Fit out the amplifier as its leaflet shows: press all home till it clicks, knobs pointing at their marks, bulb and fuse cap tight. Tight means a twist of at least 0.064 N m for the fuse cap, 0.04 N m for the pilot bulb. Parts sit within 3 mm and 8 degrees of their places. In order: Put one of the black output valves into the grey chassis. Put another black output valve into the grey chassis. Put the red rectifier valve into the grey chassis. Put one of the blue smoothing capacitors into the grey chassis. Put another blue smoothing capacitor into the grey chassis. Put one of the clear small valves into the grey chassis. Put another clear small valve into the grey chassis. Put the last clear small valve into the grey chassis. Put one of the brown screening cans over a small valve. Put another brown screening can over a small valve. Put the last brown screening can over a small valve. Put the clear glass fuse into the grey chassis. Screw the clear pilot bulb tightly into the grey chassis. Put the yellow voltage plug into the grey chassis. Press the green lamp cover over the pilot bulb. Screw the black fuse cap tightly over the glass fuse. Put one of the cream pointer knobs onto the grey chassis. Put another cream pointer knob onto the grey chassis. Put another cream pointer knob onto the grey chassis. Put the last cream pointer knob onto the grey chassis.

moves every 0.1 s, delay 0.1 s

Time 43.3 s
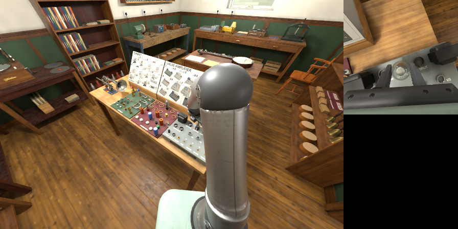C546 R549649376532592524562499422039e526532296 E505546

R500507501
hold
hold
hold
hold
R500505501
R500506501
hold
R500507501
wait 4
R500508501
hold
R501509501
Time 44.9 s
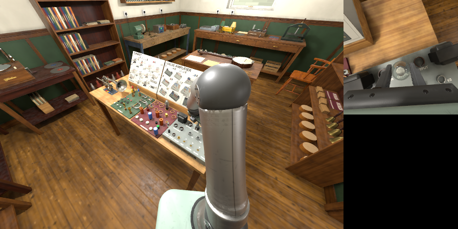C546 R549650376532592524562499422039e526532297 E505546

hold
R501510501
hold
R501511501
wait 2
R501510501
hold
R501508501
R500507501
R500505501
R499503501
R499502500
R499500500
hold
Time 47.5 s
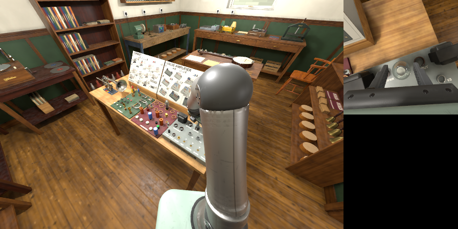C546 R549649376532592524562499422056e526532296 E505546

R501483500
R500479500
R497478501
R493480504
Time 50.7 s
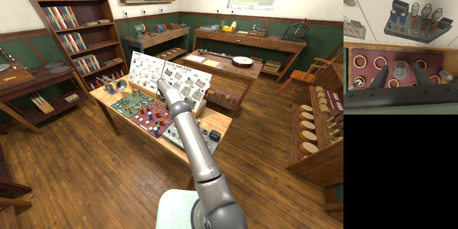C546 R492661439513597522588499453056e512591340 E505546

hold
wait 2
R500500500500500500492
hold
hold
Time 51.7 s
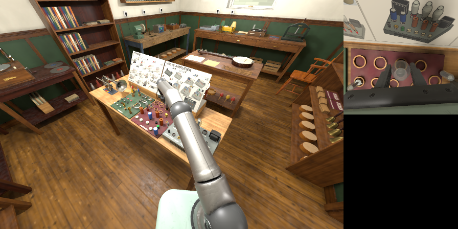C546 R492662439513597523588500453041e512591340 E505546

R500500500500500500492
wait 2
R500498500
R500494500
R500488499
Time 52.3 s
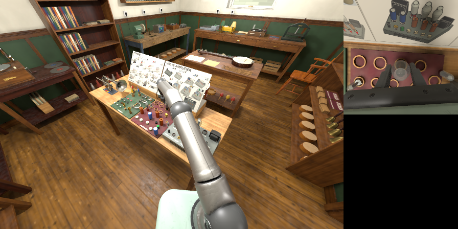C546 R492662439513597522588499453040e512590340 E505546

R500483499
R500476497500498500500
R500471494500496500500
R500465490500494500500
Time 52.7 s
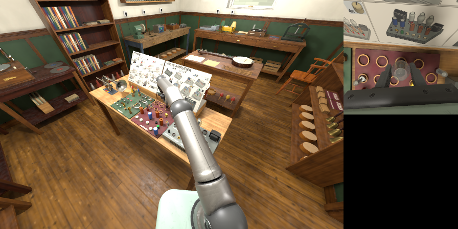C546 R492654438512597523589500454040e512586339 E505546

R499461487500493499500
R501460485500492499500
R503462483499491500500
R507469479499489500500
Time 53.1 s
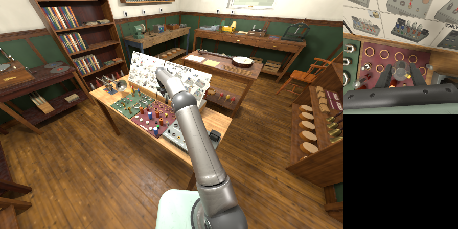C546 R492638433511596525593499463040e514571333 E505546

R509478476500488500500
R512488472500486500500
R516495468499484500500e524464474
R517499465499483500500e526467473
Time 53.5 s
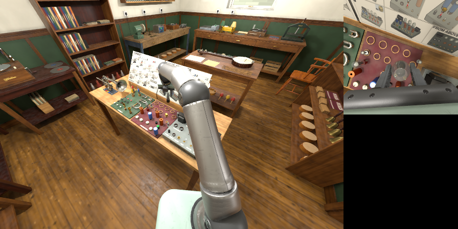C546 R496628422506596526598499482040e521554322 E505546

R518500465500482500500
R517500466500482500500
R518500466499483500500
R518501465499483500500
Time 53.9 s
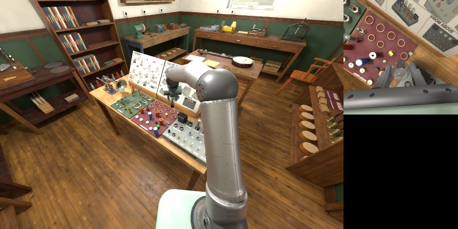C546 R503628407499596527600499509040e531540310 E505546

R519501464500482500500
R519501464500482500500
R519501465499483500500
R520502468499483500500
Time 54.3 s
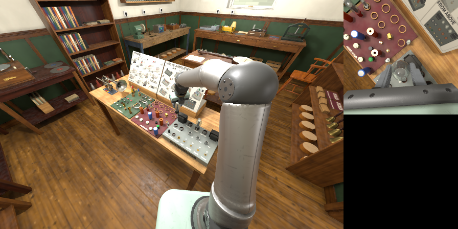C546 R512628391492596526593499536040e540531298 E505546

R522501471499482500500
R523501475500482500500
R523502478500482500500
R523502480499482499500
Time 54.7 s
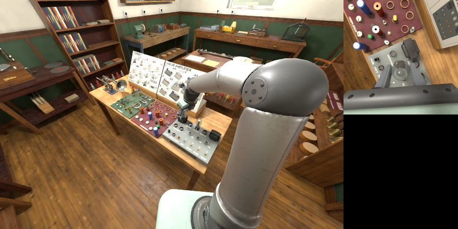C546 R521629378485596522580499559040e547527288 E505546

R523501482499482499500
R523501483500482500500
R523502483500483500500
R523502482500483500500
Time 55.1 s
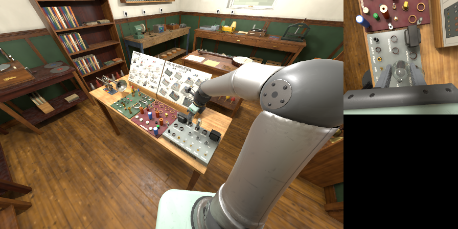C546 R531629370480597517561498579040e551525283 E505546

R523503481500482500500
R524502483500482500500
R523503487499483500500
R524506494499485500500
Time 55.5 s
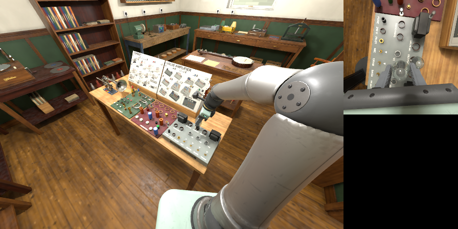C546 R542630362476596512538498593040e554524279 E505546

R525510501500487500500
R524514508500490500500
R521516512500493499500
R516519511500496499500
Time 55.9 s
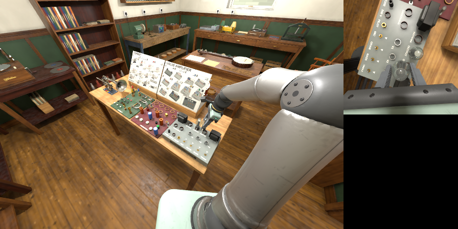C546 R552635362474596506518499598040e561527284 E505546

R510520508501498500500
R504518505
R501514503
R500509501
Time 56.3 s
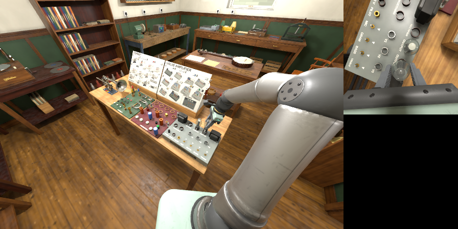C546 R557643365474596505514498599040e567531291 E505546

R500505499
R500502499
hold
hold
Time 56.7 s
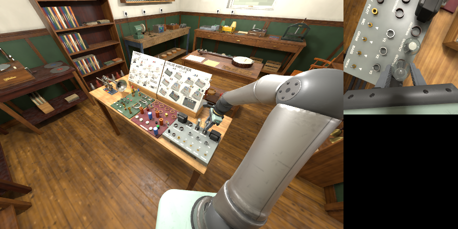C546 R557646366474597505514498599040e567532292 E505546

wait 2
R500502500499499500500
R500503500
R500503501500499499500
R501503500
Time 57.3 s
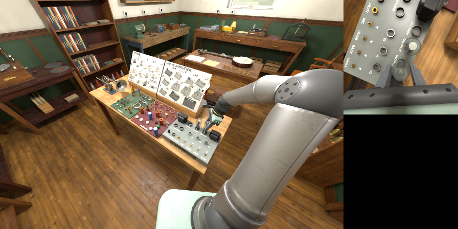C546 R557647365475597504513499599040e568533293 E505546

R500505500
R500506500
R500506500
R500507500
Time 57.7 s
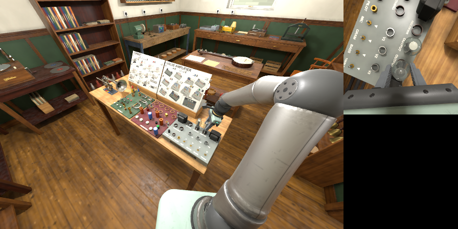C546 R557648366475597505513499599040e568533294 E505546

R500508500
R500509500
R499510500
R499509500
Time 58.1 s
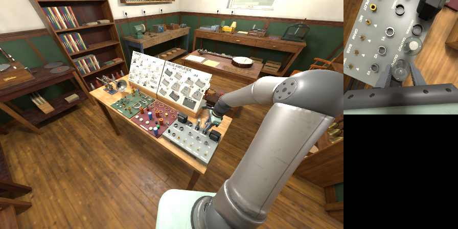C546 R557650366475597504513499599040e569534295 E505546

R499509500
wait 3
R499507500
R499506500
R499504500
R500502500
R500500500
R500499500
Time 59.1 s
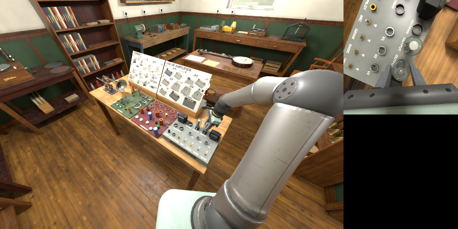C546 R557650366475597504513499599040e569534295 E505546

hold
hold
R500499500500500500515
R500499500500500500509
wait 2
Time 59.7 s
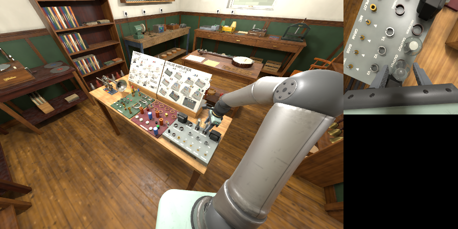C546 R557649366475597505513499599050e569534294 E505546

R500499500
R500496500
R500492500
R501487501
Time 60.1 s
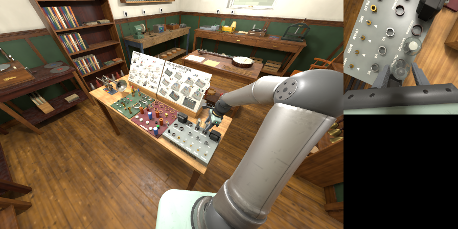C546 R557648366475597505513499599049e568533294 E505546

R501482501
R500479500
R496478500
R491478502
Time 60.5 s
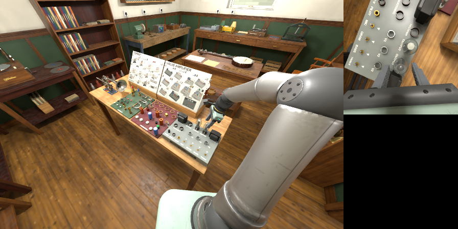C546 R558640366475597505513499599049e566531290 E505546

R484481506
R476485510500501500500
R469490513500503501500
R464494516500505501500
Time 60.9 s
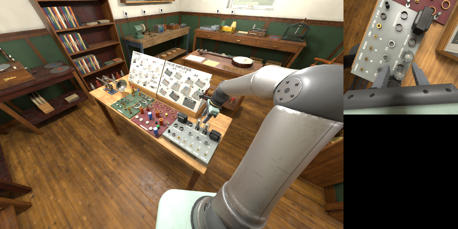C546 R549632369475597505514499599049e562529288 E505546

R462499519500507501500
R462504521501509501500
R463505522502511502500
R463505522502511502500
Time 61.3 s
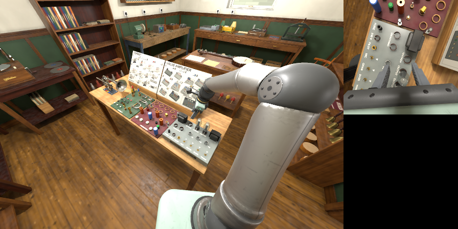C546 R532632378474596509526498597049e558531294 E505546

R463506523501511502500
R463506523501512502500
R463506523502512502500
R463506523502511502500
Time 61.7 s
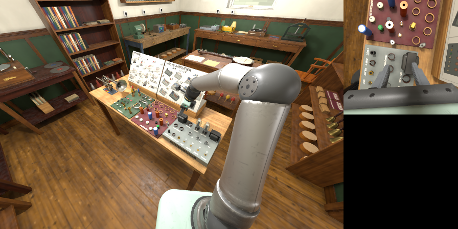C546 R516635388474595515543498590049e552534301 E505546

R463506522501511502500
R464506522501512501500
R463505522502512501500
R462505521502511502500
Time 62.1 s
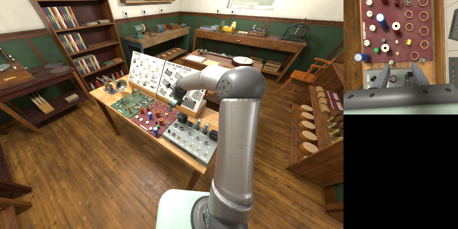C546 R501637397475595520556498583049e543539310 E505546

R462505521502511502500
R463506521501511502500
R463506522501511502500
R463506522502512501500
